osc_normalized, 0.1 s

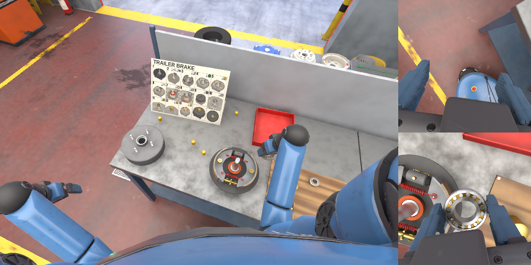R 407 -359 163, 25 -1 -97, 0 -100 1, 59. L 346 431 198, 26 10 -96, 34 -94 0, 94. Base. Camera 100 -12 879, 53 -9 -84, -17 -99 0

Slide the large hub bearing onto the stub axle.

[-0.006, 0.157, 0.026, 0.000, 0.000, 0.000, 0.06, 0.000, 0.000, 0.000, 0.000, 0.000, 0.000, -1.00, 0.000, 0.000, 0.000]
